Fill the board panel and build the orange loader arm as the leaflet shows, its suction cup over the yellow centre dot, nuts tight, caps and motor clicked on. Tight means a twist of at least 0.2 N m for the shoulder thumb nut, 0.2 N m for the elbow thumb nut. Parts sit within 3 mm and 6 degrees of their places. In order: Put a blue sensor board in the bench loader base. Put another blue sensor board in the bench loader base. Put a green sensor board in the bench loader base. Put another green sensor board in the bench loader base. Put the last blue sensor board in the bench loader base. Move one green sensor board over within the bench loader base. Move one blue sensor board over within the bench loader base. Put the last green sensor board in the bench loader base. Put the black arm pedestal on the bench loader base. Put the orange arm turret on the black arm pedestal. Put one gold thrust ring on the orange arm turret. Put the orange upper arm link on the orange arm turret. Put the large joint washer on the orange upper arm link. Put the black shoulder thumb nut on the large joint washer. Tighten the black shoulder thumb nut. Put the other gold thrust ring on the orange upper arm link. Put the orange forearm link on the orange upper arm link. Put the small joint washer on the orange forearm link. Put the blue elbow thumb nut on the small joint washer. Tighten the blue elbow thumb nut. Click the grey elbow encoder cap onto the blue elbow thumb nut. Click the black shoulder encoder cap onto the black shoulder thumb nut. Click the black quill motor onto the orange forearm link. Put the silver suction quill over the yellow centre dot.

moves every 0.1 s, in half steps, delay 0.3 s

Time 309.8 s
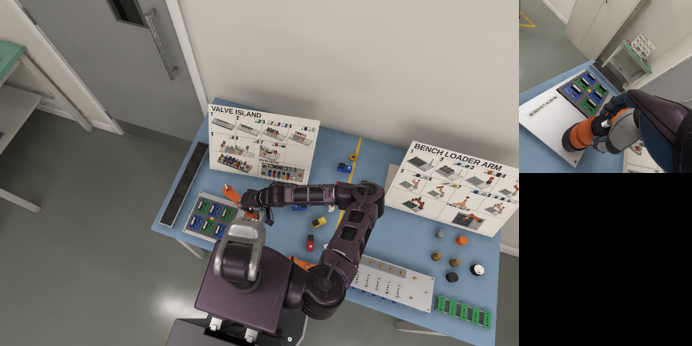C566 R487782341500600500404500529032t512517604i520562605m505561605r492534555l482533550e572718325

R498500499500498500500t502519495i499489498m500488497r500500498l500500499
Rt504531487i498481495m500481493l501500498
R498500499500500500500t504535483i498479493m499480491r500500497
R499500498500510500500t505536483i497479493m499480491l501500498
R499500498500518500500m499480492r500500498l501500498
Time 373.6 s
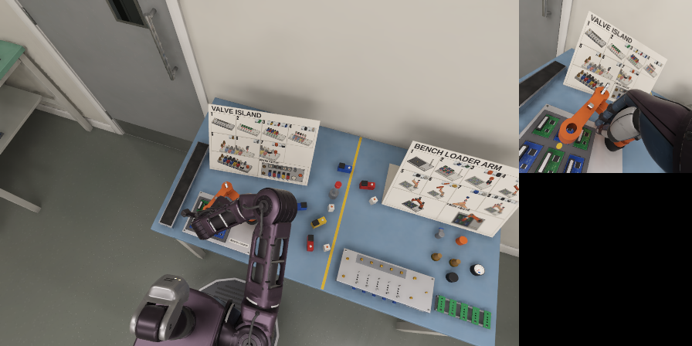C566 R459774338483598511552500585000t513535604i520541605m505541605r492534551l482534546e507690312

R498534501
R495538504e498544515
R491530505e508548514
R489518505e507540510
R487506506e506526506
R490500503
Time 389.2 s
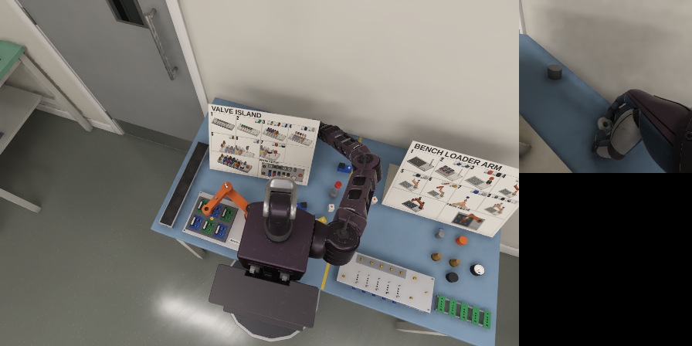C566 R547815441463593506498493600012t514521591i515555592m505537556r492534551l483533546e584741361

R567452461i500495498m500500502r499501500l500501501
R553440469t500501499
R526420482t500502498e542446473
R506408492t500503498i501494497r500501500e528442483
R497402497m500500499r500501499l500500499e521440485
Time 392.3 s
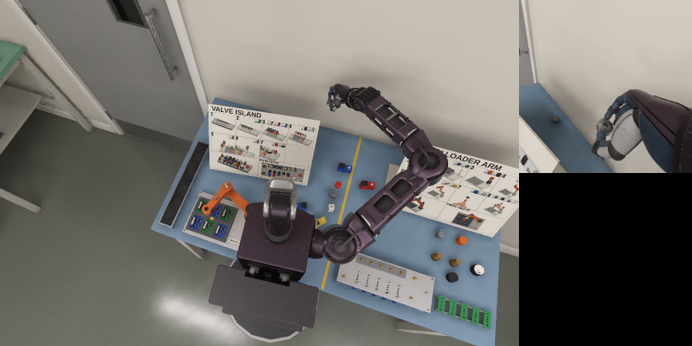C566 R555742426462593505497493600012t514521591i515555592m505537557r492535550l482534545e601699340

B454540534
B451543536
R497498497 B451543536
B452542536
B456539533
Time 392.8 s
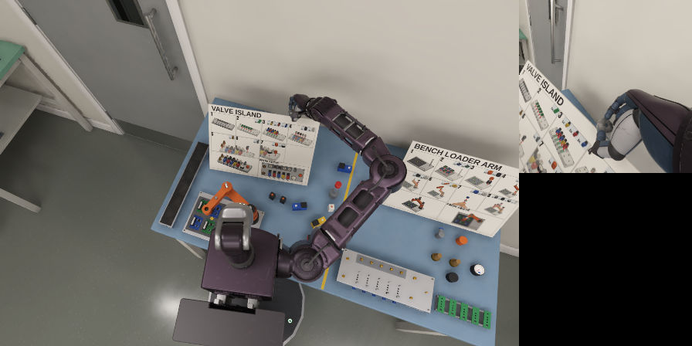C566 R515742412463593501485493599012t514521591i515555592m505537557r492535550l482534545e570699333

B461536530
B467530525
B474523519
B482516513
B491508507
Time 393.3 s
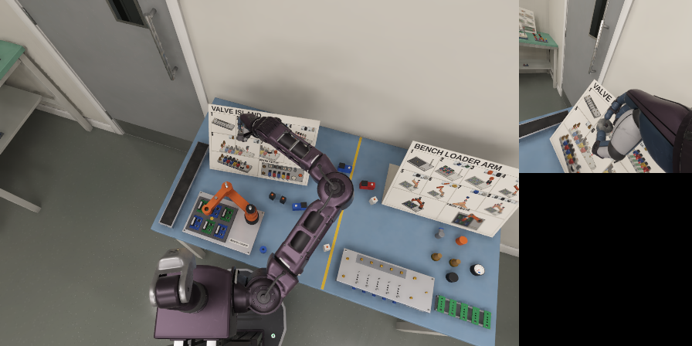C566 R473742393463593497473493596012t514521591i515555592m505537557r492535550l482534545e540699322

hold
hold
hold
hold
hold
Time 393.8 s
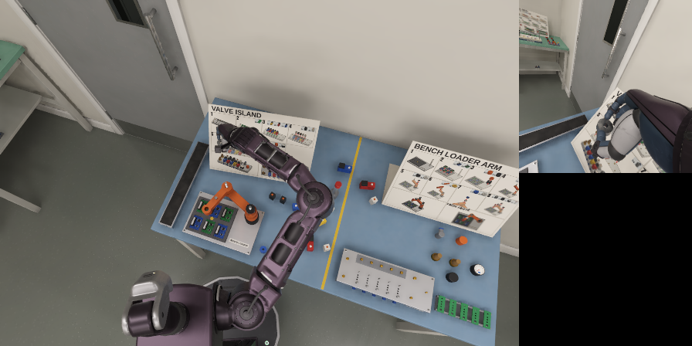C566 R463742387463593495470493595012t514521591i515555592m505537557r492535550l482534545e534699319

R498502486500492500500
R499512477500482500500
R500520465500472500500
R497522455500466500500
R495526449500462500500
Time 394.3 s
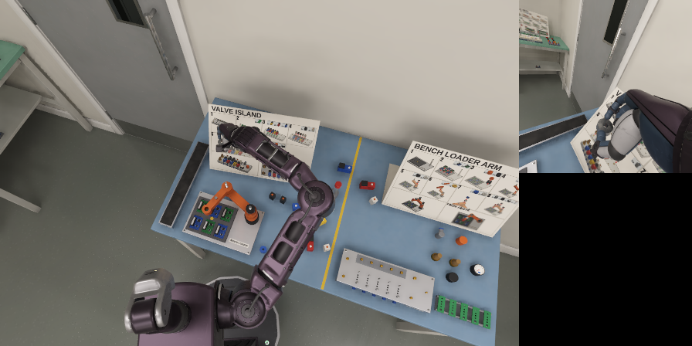C566 R463742386463593494468493595012t514521591i515555592m505537557r492535550l482534545e534699319

R495530449500462500500
R498534451500462500500t500502498l500500501
R498538451500460500500t500501499
R498542451500460500500
R496546451498464501500t500501499
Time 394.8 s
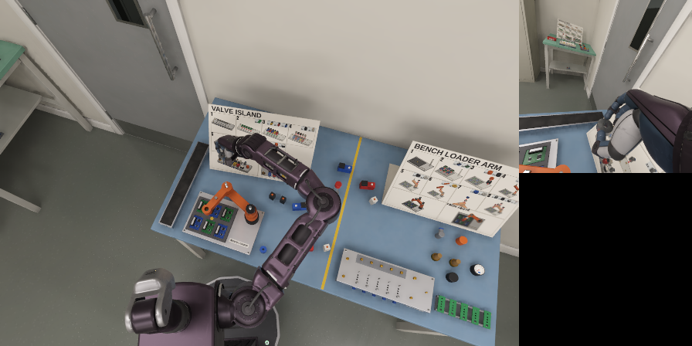C566 R463749374467593483440493579012t514521591i515555592m505537557r492535551l482534545e540709317

R495552457498468501500e504532499
R496554466500474500500e499528502
R497548478500484500500e499522502
R497534489500492500500
R497516497
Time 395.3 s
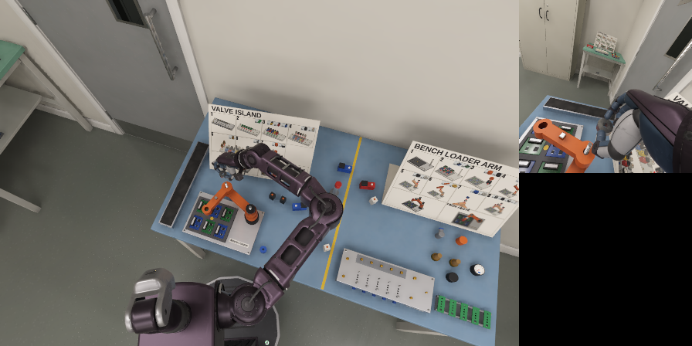C566 R463761363473593473418493557012t514521591i515555592m505537557r492535551l482534546e541718316

hold
hold
hold
hold
hold
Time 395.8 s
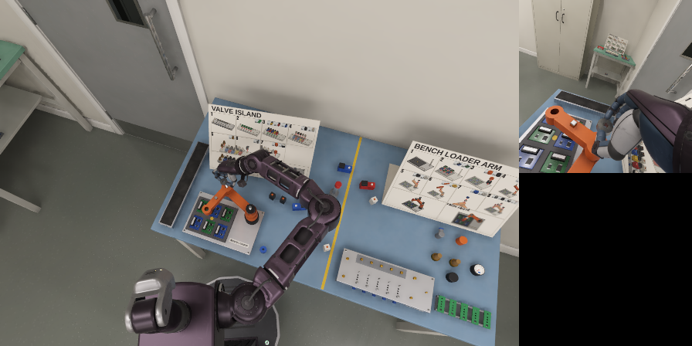C566 R463768361475593472415493552012t514521591i515555592m505537557r492535551l482534546e541720317

hold
R501502498
R504504499499500498500
R504508499
R502510499
R500510500
R498510499
R498510499
R499512498
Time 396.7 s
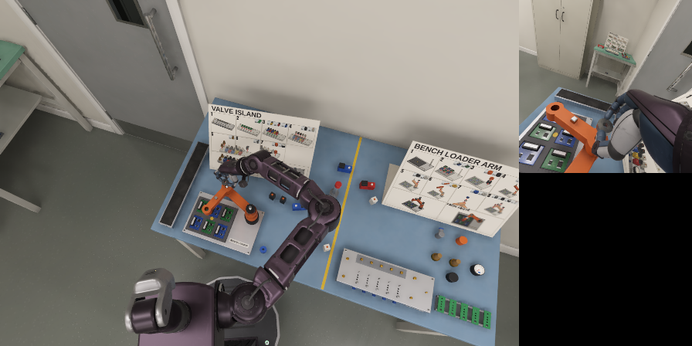C566 R464770361476593471415494552012t514521591i515555592m505537557r492535551l482534546e541721316

hold
hold
hold
R497518497
R498536499
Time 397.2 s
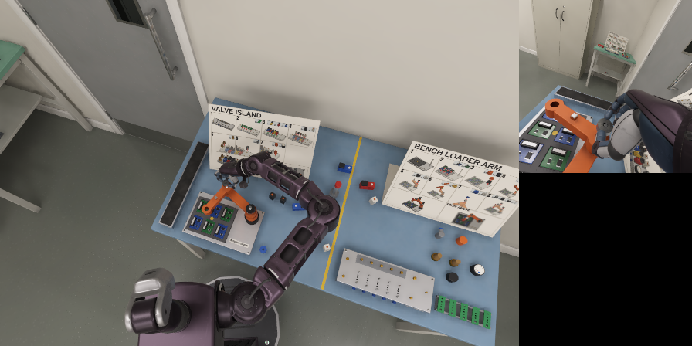C566 R464772361476593472415493552012t514521591i515555592m505537557r492535551l482534546e541722317

R498538499
R499528498
R499514498
hold
hold
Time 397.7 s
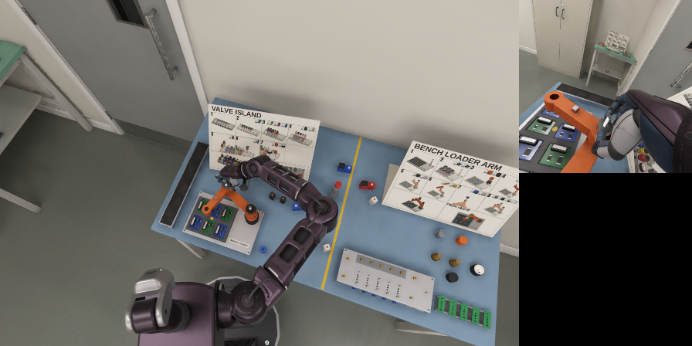C566 R464779361475593472415493552012t514521591i515554592m505537557r492535551l482534546e540726317

R498498499
hold
hold
R499500498
Rt500502499r500500499l500500499
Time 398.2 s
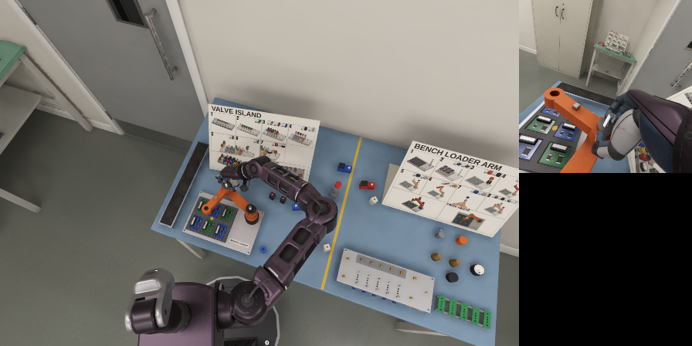C566 R464779361475593472415493552012t514521591i515554591m505537557r492535551l482534546e540726317

Rt500501500i500498500
Rt500499500i500501500r500500501l500500501
Rt500497500i500503500r500500501l500500501
Rt499495500i499505500
R498500499t499492500i499510500m500500502r500500501l500500501
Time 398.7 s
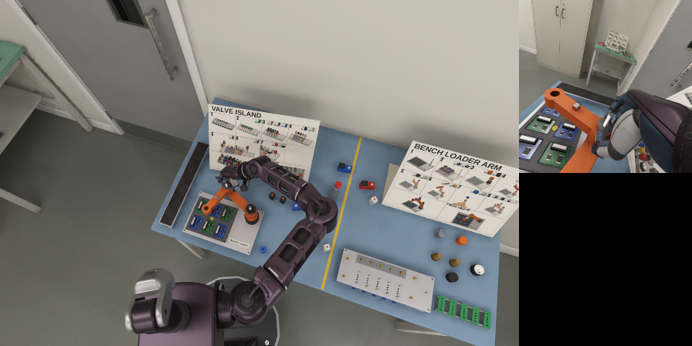C566 R464779361476593472415493552012t514521591i515555592m505537557r492535550l482534545e540726317

Rt499496500i499507500m500500504r500500502l501499502
Rm500500504
Rm500500503r500500502l501499502
R501490502m500500502r500500502
R506476506l500500502
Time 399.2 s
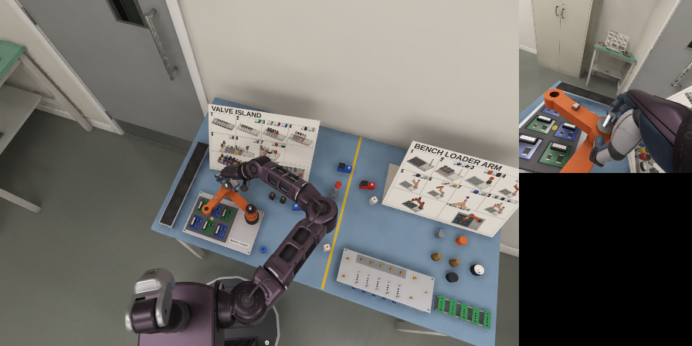C566 R464779361476593472415494552024t513514591i514564592m505537560r492534553l482533548e540726317

R510456512m500500501
R513442515r500499501
R513440515
R512448513
R509460510
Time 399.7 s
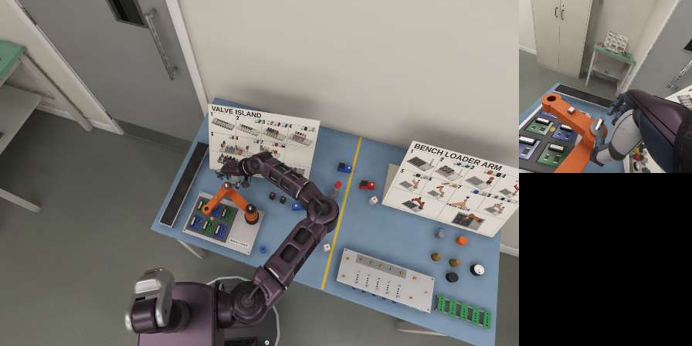C566 R466771364476593472415493552024t513514591i514564592m505537562r492534555l482533550e541723317

R504472507
R501486502
hold
R499498498
hold
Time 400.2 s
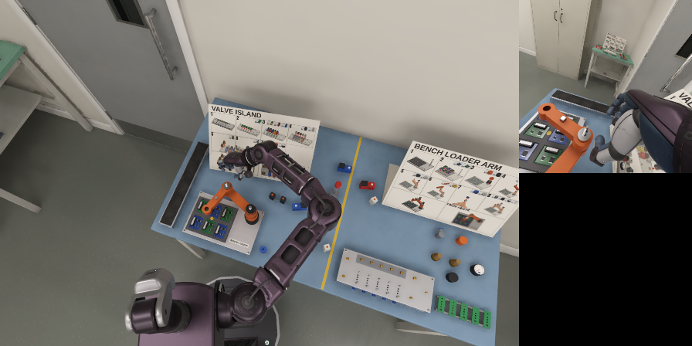C566 R468763366476593472415493552024t513514591i514564592m505537562r492533555l482533550e541720317

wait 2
Rt500498504i500504506m500500506
Rt501491511i501513512m499504522
Rt502482513i503520512m499524538
Rt500480508i504517506m500544535
Rt499484502i505511501m501547521
Rt498492499m501530505
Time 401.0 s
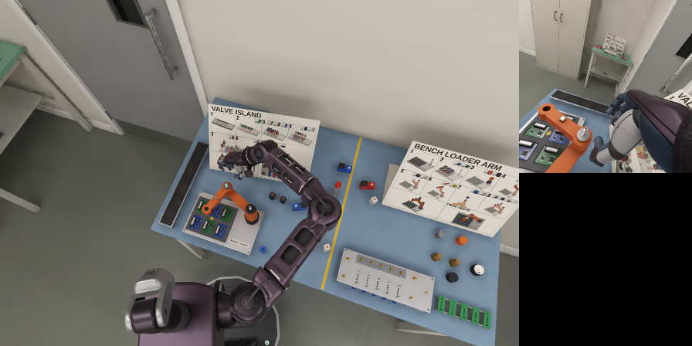C566 R469762366476593472415494552034t514509599i514573601m505537577r492533555l482533550e541720317

Rm501515500
hold
Ri501500500
hold
hold
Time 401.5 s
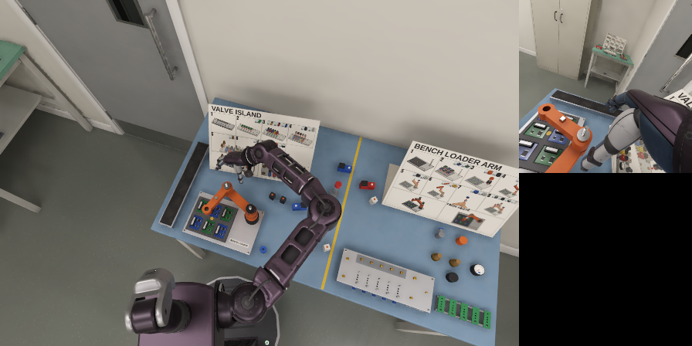C566 R469762366476593472415494552081t513490603i519589604m505588605r492533555l482533550e541720317

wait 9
R501482489502494499500t500511501i500492501m500493500
R506466479504488499500t500516501i500486501m500488500
R514472464505478496500i500487501m500488500e514482485
R518490451506470494500t500511500i500489500m500488500
R523506445508466493500i500490500m500488500
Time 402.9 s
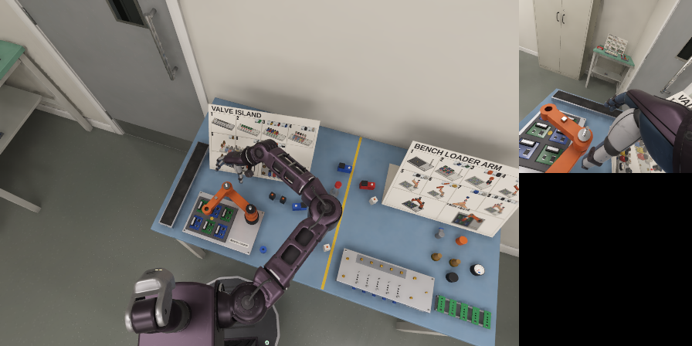C566 R469759365477593472413493549071t513499605i520581606m505583605r492533555l482533550e542719316

R524516442509464495500i500501500m500499500
R524522442509462495500t500510500i500499500m500498500r500500499l500500499
R524526441509462495500t500502500i500499500m500499500r500501500l500500499
R524530442509464495500t500505499i500494499m500494499r500500499
R524532442511464497500t500498500i500497500m500496500r500500501l500500501
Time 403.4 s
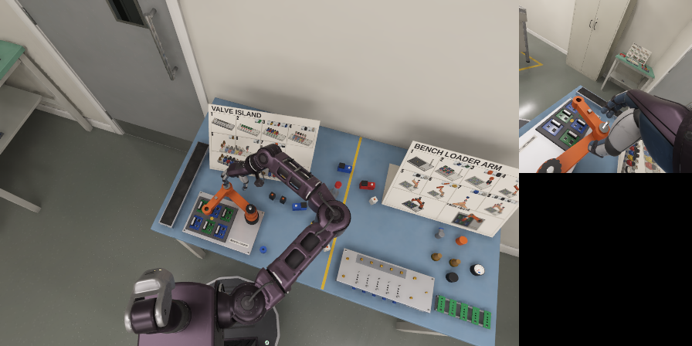C566 R476761351489596474402495520048t513511605i520572606m505572606r492533555l482533550e547719311

R524534442510464499500t500502500m500499500l500500501e523504472
R524534442510462499500t500498500m500499500e518506476
R524536442510462499500i500499500e519510473
R526538442510464499500
R526540442510464499500
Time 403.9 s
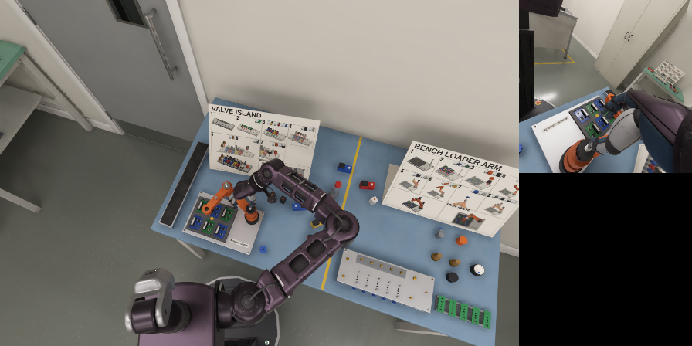C566 R483769337499598482401496487041t513514604i520567606m505567605r492534556l482533550e552721304

R526542442509464501500
R524546442509464501500
R526548442509464503500
R526554442509464503500
R525560446509466503500
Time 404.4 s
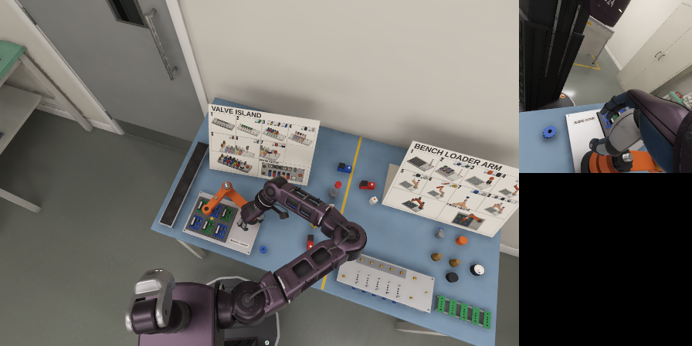C566 R490779324502600491409498459042t513512604i520566606m505566605r492534556l482533550e556724298

R520564456509472501500
R515560466505478503500
R508548479502486501500
R503534491
R499516496
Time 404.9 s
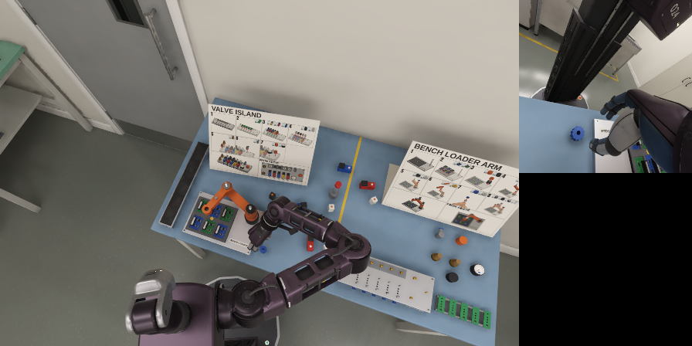C566 R497796310500600500426500433042t513512604i520566606m505566605r492534556l482533550e560729290

R498504499
hold
hold
R498500501
hold
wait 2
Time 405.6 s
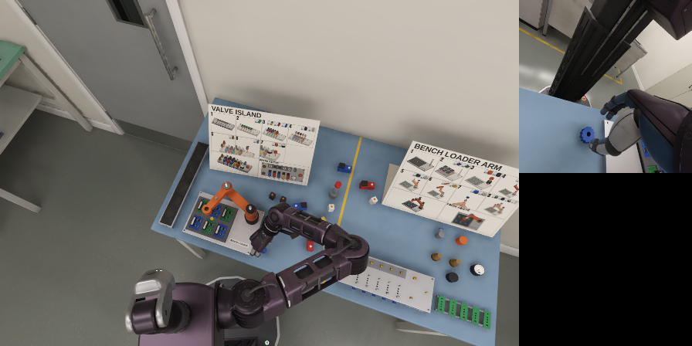C566 R497800309500600500427500431042t513512604i520566606m505566605r492534556l482533550e560731291

hold
hold
R498500501
R499500502
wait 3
R498518501
R500536500e493508511
R500548500
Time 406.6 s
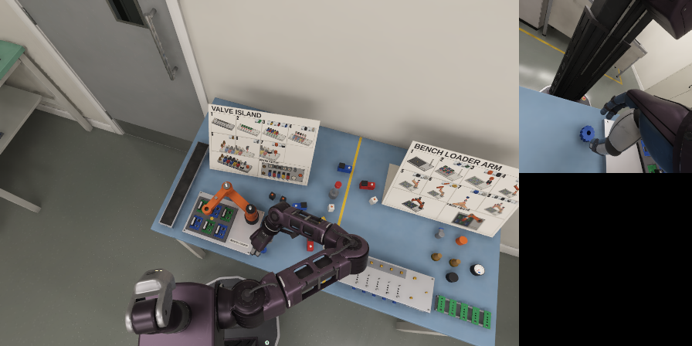C566 R497801310500600500427500431042t513512604i520566606m505566605r492534556l482533550e559731291

R500548500
R498540499
R498526499
R498512499
hold
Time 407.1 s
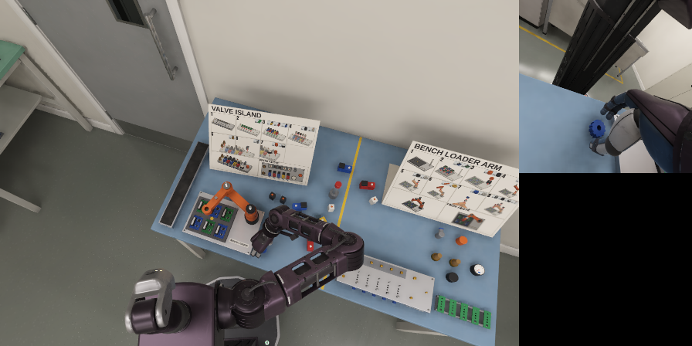C566 R498811310500600500427500431042t513512604i520566606m505566605r492534556l482533550e557734294

hold
Rt500505500i500495500m500495500
R500500500
Ri500494500m500495500
Rt500504500i500494500m500495500
Ri500494500m500495500
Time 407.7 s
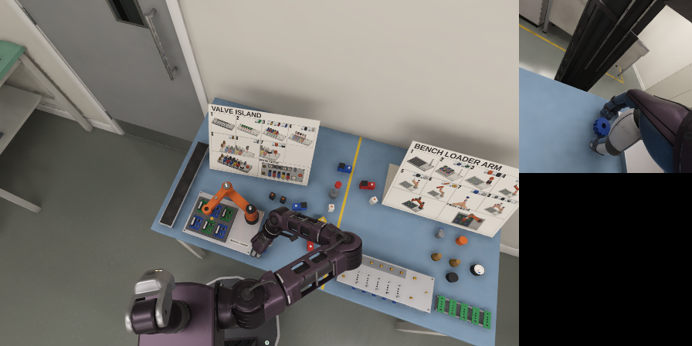C566 R498813310500600500427500431035t513515604i520563606m505563605r492534556l482533550e557735294

Rt500503500i500494500m500495500
Rt500504500i500494500m500495500
Ri500494500m500495500
Ri499497499m500499499
Rt501511498i499495498m500496498r500500498l500500498
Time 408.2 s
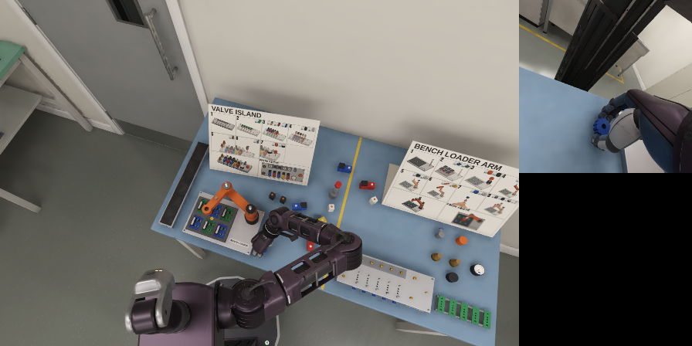C566 R498813310500600500427500431024t513519604i520555606m505556605r492534556l482533550e557735294

Rt502519495i498492497m499493497l501500498
Rt502522494i499490497m499492497r500500497
Rt502522493i498488496m499490496l501500498
Rr500500498
Rm500489496r500500498l500500498
